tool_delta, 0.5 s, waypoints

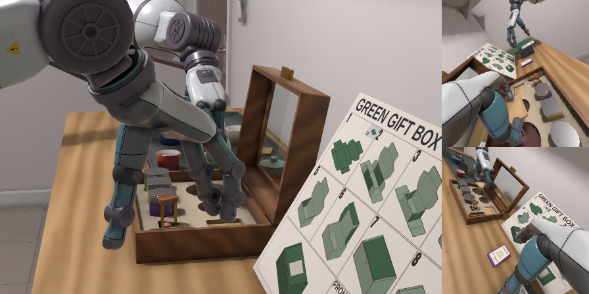R -53 259 672, 0 100 0, 74 1 67, 119, tips 21 -14 152, 30 130 154, 6 130 155. L -25 319 1133, 3 99 -12, -35 13 93, 31, tips 24 -24 136, 24 -93 138, 9 -56 79. Base. Camera 423, 0 26 97, 100 -1 0

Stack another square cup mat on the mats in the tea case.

R500500500500500500500t500500500i500500500m500500500 L514376529503503519485t500493498i501506498m500500500 B500500500
